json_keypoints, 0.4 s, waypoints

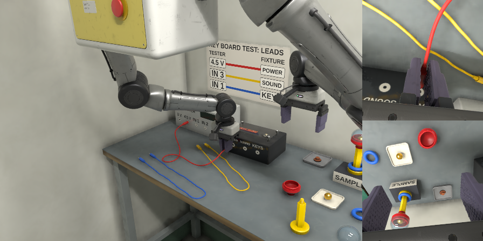R 399 -185 250, 0 0 -100, 0 100 0, 94. L 429 125 54, 5 0 -100, -9 100 0, 10. Camera -450 -607 655, 62 68 -39, 72 -69 -7
{"right": {"points": [398.8, -184.7, 370.1, 398.8, -241.7, 250.2, 398.9, -127.7, 250.1]}, "left": {"points": [422.5, 125.1, 174.0, 427.6, 140.0, 54.1, 430.3, 110.4, 54.2]}}

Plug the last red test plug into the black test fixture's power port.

{"right": {"points": [399.0, -184.7, 370.2, 399.1, -241.7, 250.2, 399.1, -127.7, 250.2]}, "left": {"points": [436.4, 130.5, 167.1, 441.8, 140.7, 47.2, 443.6, 120.7, 47.3]}}
